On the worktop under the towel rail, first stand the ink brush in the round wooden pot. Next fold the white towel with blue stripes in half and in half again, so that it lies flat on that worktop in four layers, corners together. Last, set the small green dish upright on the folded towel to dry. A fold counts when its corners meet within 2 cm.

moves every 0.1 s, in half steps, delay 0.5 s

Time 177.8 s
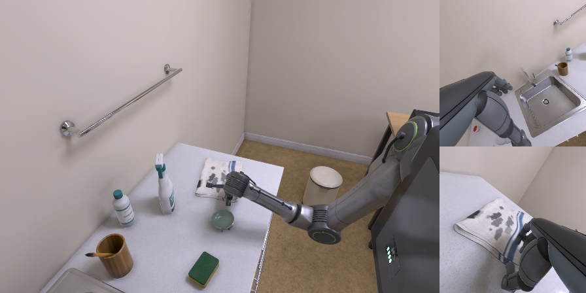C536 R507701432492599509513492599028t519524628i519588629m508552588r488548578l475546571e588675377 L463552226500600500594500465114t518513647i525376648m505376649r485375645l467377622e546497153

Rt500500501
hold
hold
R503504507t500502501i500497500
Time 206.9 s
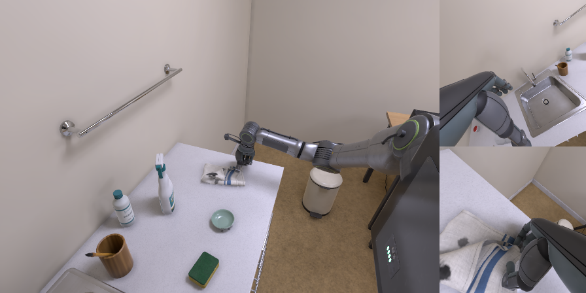C536 R518702473481590461512542590025t519525629i520586629m507552586r488548578l475546570e602645430 L463552227500600500594500465114t518513647i525376648m505376649r485375645l467377622e546497152

hold
R502496501
R503496502i500499500
R503496502
R503496502
R502496501
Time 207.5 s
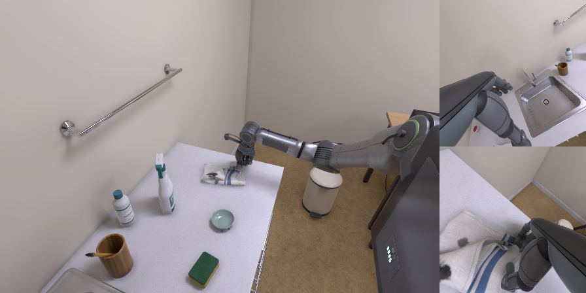C536 R518702473481590461512542590028t520524628i520588629m508552588r488548579l475546571e602645430 L463552227500600500594500465114t518513647i525376648m505376649r485375645l467377622e546497152

R501494503
hold
R502496501
hold
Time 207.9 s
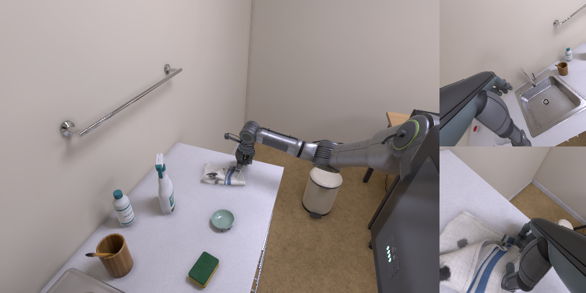C536 R518701474481590460512542590028t520524628i520588629m508552588r488548579l475546571e603645431 L463552227500600500594500465114t518513647i525376648m505376649r485375645l467377622e546497152

hold
hold
R503496499
hold
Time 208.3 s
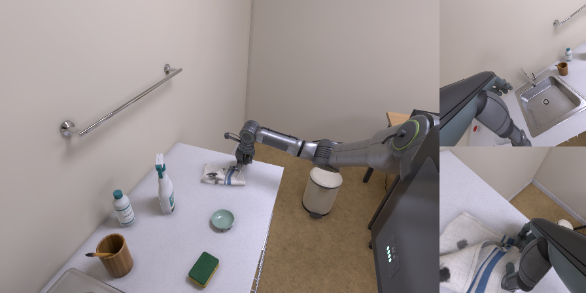C536 R518701475481590460512542590028t520524628i520587629m508552588r488548579l475546571e602644431 L463552227500600500594500465114t518513647i525376648m505376649r485375645l467377622e546497152

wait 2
R503490499
R503480499
R500464496
R497452489504496500500
R487442471511490502500
R479438450516482500500
R468436429523476500500
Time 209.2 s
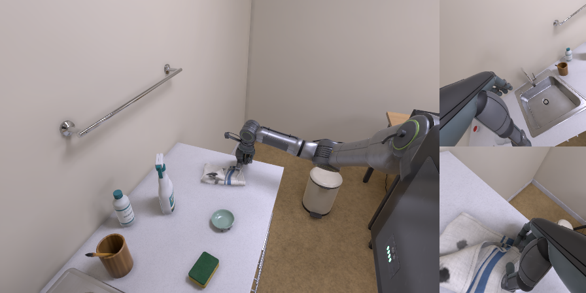C536 R518701475481590460512542590028t520524628i520587629m508552588r488548579l475546571e603644431 L463552227500600500594500465114t518513647i525376648m505376649r485375645l467377622e546497152

R463438417526472499500
R461440414528470500500
R463446417528472500500
R472456434522478499500
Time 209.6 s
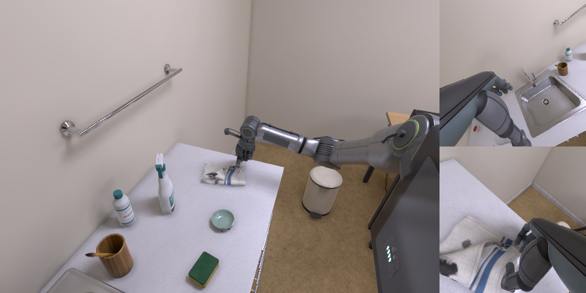C536 R518694473481591463510540591028t520524628i520587629m508552588r488548579l475546571e604642433 L463552227500600500594500465114t518513647i525376648m505376649r485375645l467377622e546497152

R479470453514484499500
R489482475507490500500
hold
hold
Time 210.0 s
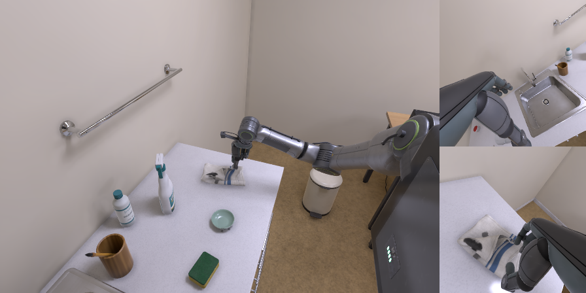C536 R512683461486596474496525597028t520524628i520587629m508552588r488548579l475546571e602647428 L463552227500600500594500465114t518513647i525376648m505376649r485375645l467377622e546497153

hold
hold
R497506498508496502500t500502499i500499500
R488514497519492504500t500501499
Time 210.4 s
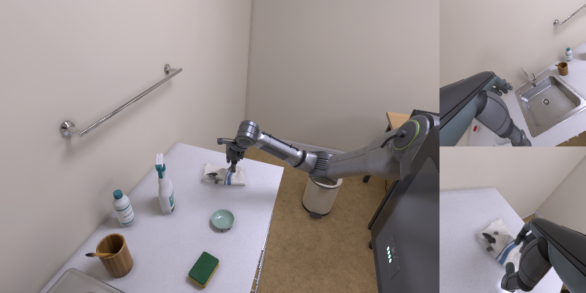C536 R508677452488598484485514598028t520524628i520587629m508552588r488548579l475546571e598653422 L463552226500600500594500465114t518513647i525376648m505376649r485375645l467377622e546497153

R474530496534486509500t500505499i501496499m500500499r500500499l500500499
R464540497547482514500t500501500i500499500m499500500r499500500l500501500
R460550497555478517500t500502500i500498500l500501500
R461552495558478516500t500506499i500494499m500500498r500500498l500500498
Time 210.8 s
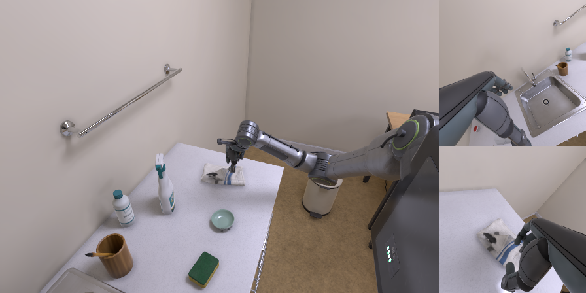C536 R508677452489598484484514598028t520524628i520587629m508552588r488548579l475546571e597653422 L463552227500600500594500465114t518513647i525376648m505376649r485375645l467377622e546497152

R468544495550482514500t500499500i500499500m501500500r501500500l500499500
R477532496538486511500t500504499i500496499m501500498r500500498l500500499
R488518497524492507500t500497501i500503501m500500502r500500501l501500501
hold
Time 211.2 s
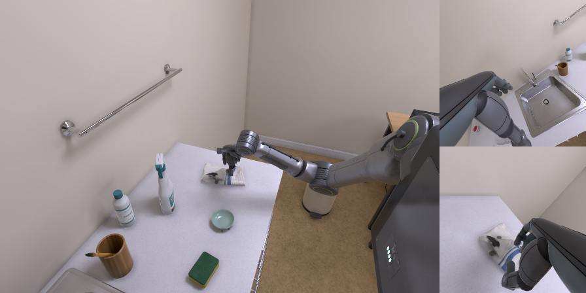C536 R503681453485599499477497597023t520527627i520585629m507552588r488548578l475546570e598660413 L463552227500600500594500465114t518513647i525376648m505376649r485375645l467377622e546497152

hold
Rl500500501
hold
hold
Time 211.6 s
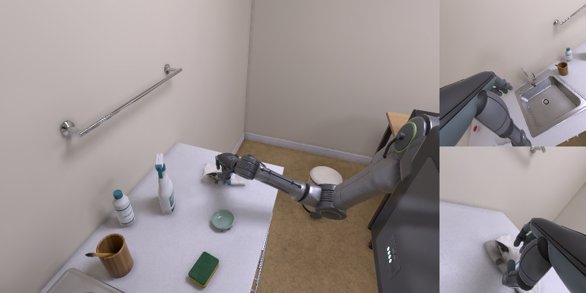C536 R497689453476594525467468589020t520529627i520582629m508552587r488548578l474546570e600670396 L463552226500600500594500465114t518513647i525376648m505376649r485375645l467377622e546497153

hold
R502498501
hold
R502498504
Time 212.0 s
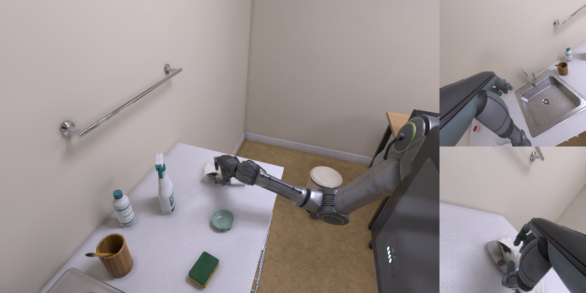C536 R496690453474592530467463586022t520527628i520584629m507552589r488548578l475547571e600671393 L463552226500600500594500465114t518513647i525376648m505376649r485375645l467377622e546497153

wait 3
R501504503502500501500
R499510506503500502500
R497520512505500503500
R497526517510500503500
R499530518
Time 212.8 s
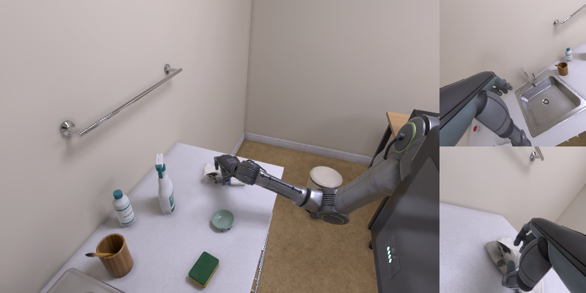C536 R496690454474592530467463586022t520527628i520584629m507552589r488548578l475547571e601671393 L463552226500600500594500465114t518513647i525376648m505376649r485375645l467377622e546497153

R498528515508500502500
R499522513
R499516513
R498510515
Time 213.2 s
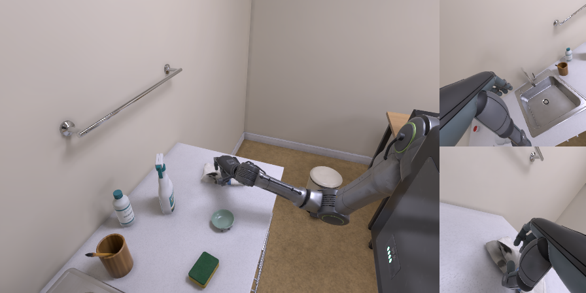C536 R495692455473591532467460586023t520527628i520584629m507552589r488548578l475547571e601671393 L463552226500600500594500465114t518513647i525376648m505376649r485375645l467377622e546497153

R497504517
R497500517
R498498515
R499498513
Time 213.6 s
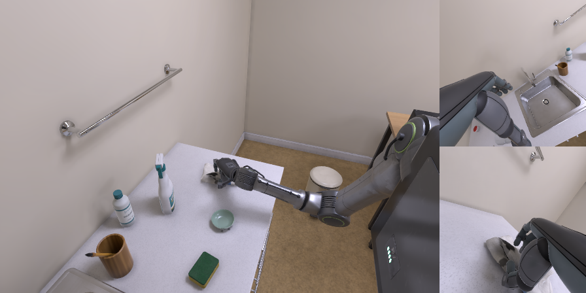C536 R494697458472589535467457584023t520527628i520584629m507552589r488548578l475547571e600672391 L463552226500600500594500465114t518513647i525376648m505376649r485375645l467377622e546497153

R499498509
R500498507
R501498503
hold
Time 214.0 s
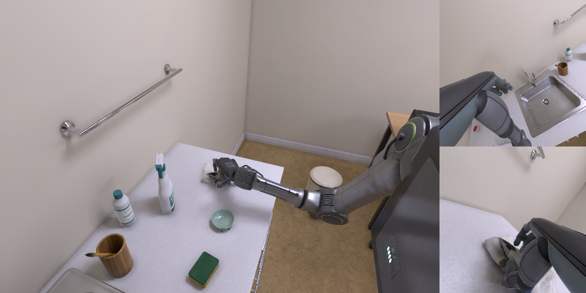C536 R493698461472589535467456584023t520527628i520584629m507552589r488548578l475547571e600671393 L463552226500600500594500465114t518513647i525376648m505376649r485375645l467377622e546497153

hold
hold
hold
Rt500503500i500497500
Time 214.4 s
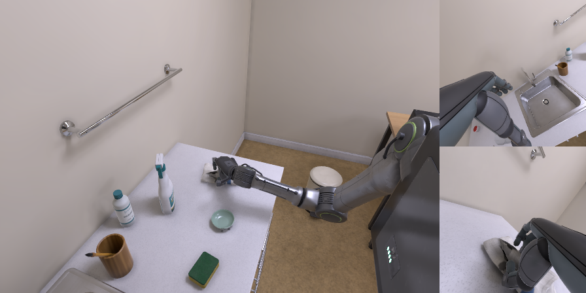C536 R493698463472589535467456584023t520527628i520584629m507552589r488548578l475547571e599670395 L463552226500600500594500465114t518513647i525376648m505376649r485375645l467377622e546497152

Rt500505500i500495500
R503498499
Ri500495500
Ri501495500
Rt501501500i501495500
Rt501502500i501495500
Rt500504500i500495500
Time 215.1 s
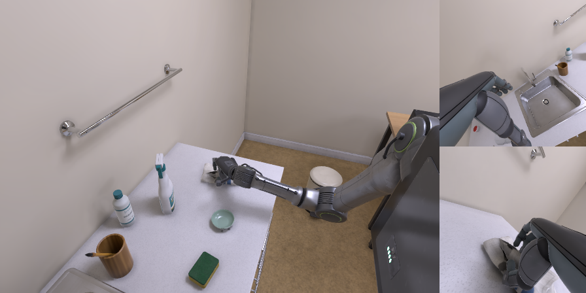C536 R493698463472589535467456584018t520531628i520581629m507552589r488548578l475547571e599670395 L463552226500600500594500465114t518513647i525376648m505376649r485375645l467377622e546497152

Rt500504500i500495500
Rt500504500i500495500
Rt500503500i500495500
Rt500503500i501495500
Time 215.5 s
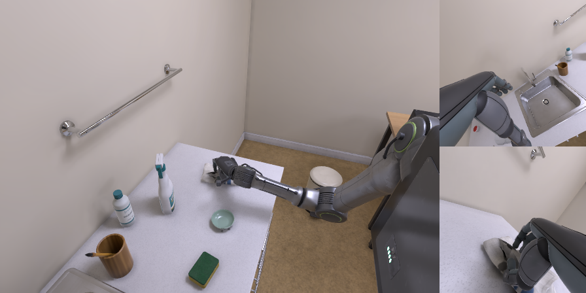C536 R493698463472589535467456584013t520533628i521575629m507552589r488548578l475547571e599670395 L463552226500600500594500465114t518513647i525376648m505376649r485375645l467377622e546497153

Rt500503500i501495500
Rt500504500i501495500
Rt500505500i500495500
Rt500505500i500495499
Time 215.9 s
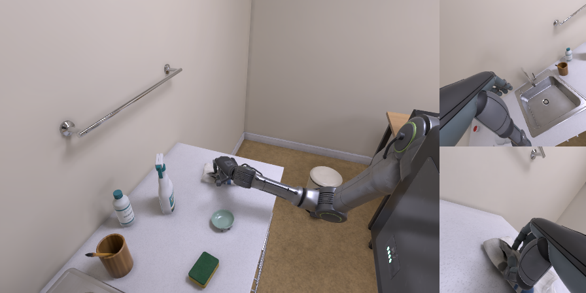C536 R493698463472589535467456584005t521537628i522570630m507552589r488548578l475547571e599670395 L463552226500600500594500465114t518513647i525376648m505376649r485375645l467377622e546497153

Rt500505500i501495499
Rt500505500
Rt500502499
Rt500504497i500495497m500500499l500500499
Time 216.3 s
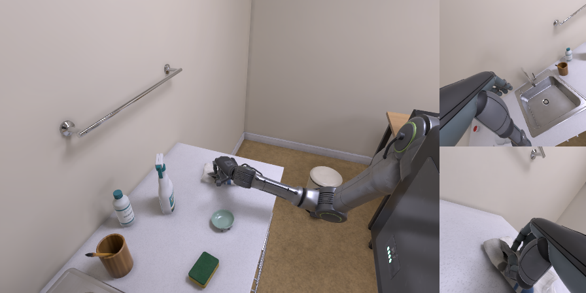C536 R493698463472589535467456584000t521541628i523564630m507552589r488548578l475547571e599670395 L463552226500600500594500465114t518513647i525376648m505376649r485375645l467377622e546497153

Rt501508495i501492494m500500496r500500497l500500497
Rt502511494i502490493r500500496l501500497
Rm500500496l501501497
R504498498t501511495m500500496r500500497l501501497
Rm500500496r500500497l501501497
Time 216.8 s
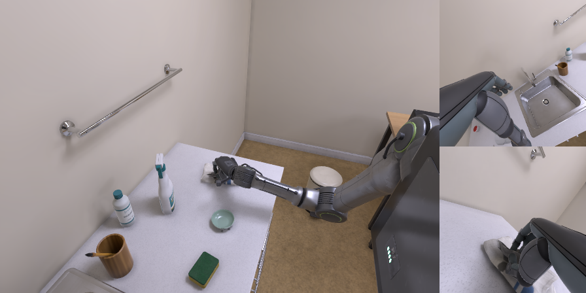C536 R493698463472589535467456584000t520544629i523562631m507552589r488548578l475547571e599670395 L463552226500600500594500465114t518513647i525376648m505376649r485375645l467377622e546497153

Rm500500496r500500497l500501497
R502498497m500500496r500501497l500500497
Rr500501497l500500497
R502498497m500500497r500501497l500501497
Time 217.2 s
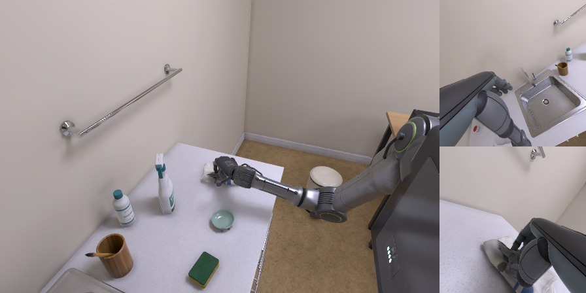C536 R493698463472589535467456584000t521544628i523561630m508552584r488548575l475547568e599670395 L463552226500600500594500465114t518513647i525376648m505376649r485375645l467377622e546497153

R504498498m500500497r500501497
R504498498m500501497
R504498498r499501498l500501499
Rr499502499
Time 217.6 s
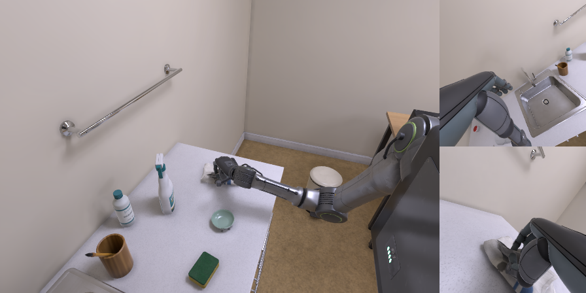C536 R493698462472589535467456584000t521545628i523561630m508552579r489548571l475548564e599670394 L463552226500600500594500465114t518513647i525376648m505376649r485375645l467377622e546497153

R502498497
Rm500500499
R504498498
hold
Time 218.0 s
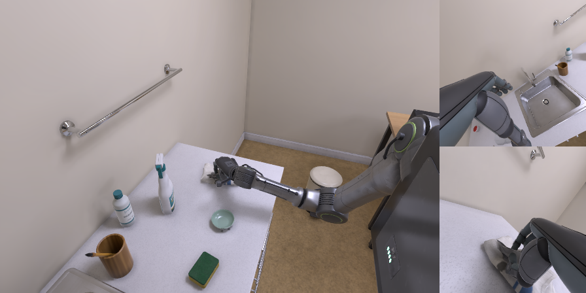C536 R493698462472589535467456584000t521545628i523561630m508553575r488549567l474549561e600671394 L463552226500600500594500465114t518513647i525376648m505376649r485375645l467377622e546497153

R503498499
hold
hold
R502494501497498501500
R500488504494498499500
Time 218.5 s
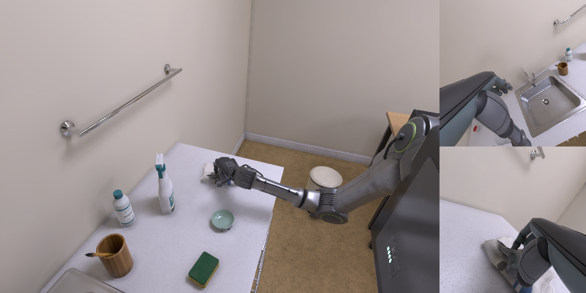C536 R493698461472589535467456584000t521545628i523561630m508553574r488551567l474550561e600671394 L463552226500600500594500465114t518513647i525376648m505376649r485375645l467377622e546497153

R498480508487494495500
R495472513482492491500
R492470516476490490500
R490472520472488488500
R488478523469484486500
R486484527468482483500
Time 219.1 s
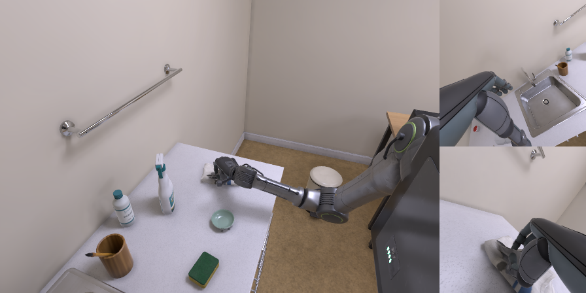C536 R494697461472590534467458584000t521545628i523561630m508553574r488551567l474550561e600670395 L463552226500600500594500465114t518513647i525376648m505376649r485375645l467377622e546497153

R483490532468482483500
R482494534468482483500
R483500532471482483500
R485504529473482484500
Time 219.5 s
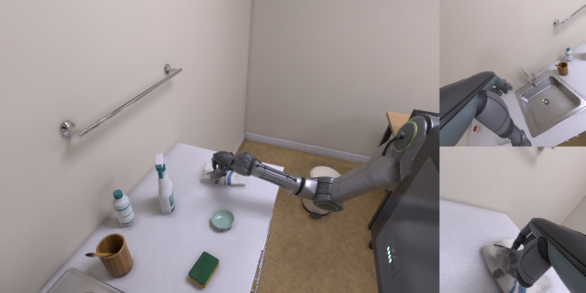C536 R492693463475595521460470587000t521545628i523561630m508553574r488551567l474550561e598665405 L463552226500600500594500465114t518513647i525376648m505376649r485375645l467377622e546497153

R486508527475484483500
R488512528477486484500
R487514525479486485500
R489514522480486486500
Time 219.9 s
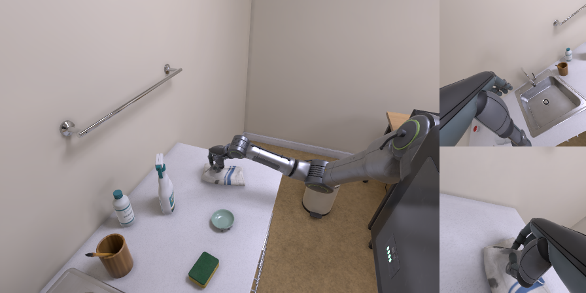C536 R489692467484599500449492586000t521545628i523561630m508553574r488551567l474550561e592655418 L463552227500600500594500465114t518513647i525376648m505376649r485375645l467377622e546498152

R492510516485490491500
R496506511490494494500
hold
R500498500498498499500
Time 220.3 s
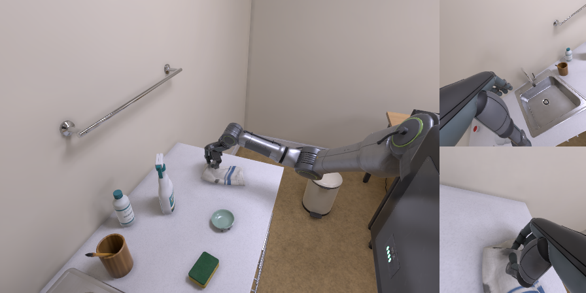C536 R487694471495599485441509581000t520545628i523561630m508553574r488551567l474550561e583646425 L463552227500600500594500465114t518513647i525376648m505376649r485375645l467377622e546498152

hold
hold
hold
hold
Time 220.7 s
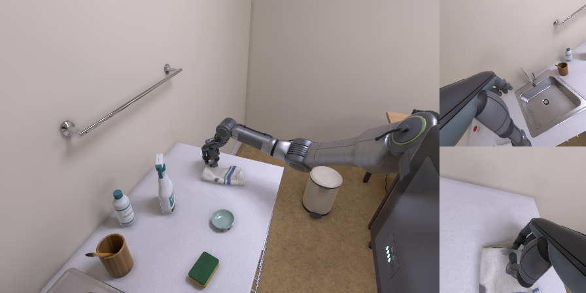C536 R485696475504596473437524574000t520545628i523561630m508553574r488551567l474550561e575640428 L463552227500600500594500465114t518513647i525376648m505376649r485375645l467377622e546498152

hold
R501500503501498498500
R499504506499494497500
R494508510498488496500
R492510514496484495500
R491510515496482495500
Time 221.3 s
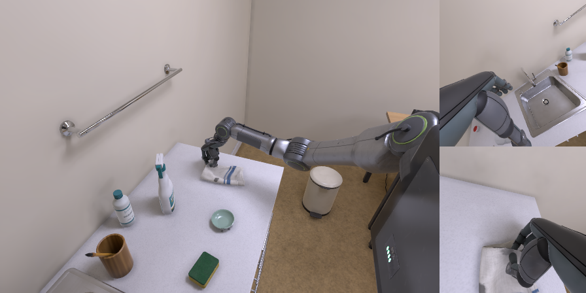C536 R485696475505596472436525573000t520545628i523561630m508553574r488551567l474550561e574639428 L463552227500600500594500465114t518513647i525376648m505376649r485375645l467377622e546498152

R491510515496484495500
R493510512496486495500
R494510510496488495500
R496508507497490498500
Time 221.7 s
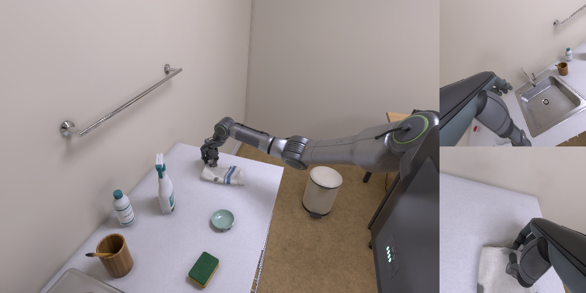C536 R484698476508596472433526570000t520545628i523561630m508553574r488551567l474550561e572638428 L464552227500600500594500465114t518513647i525376648m505376649r485375645l467377622e546498152

R497504505498492499500
hold
hold
hold
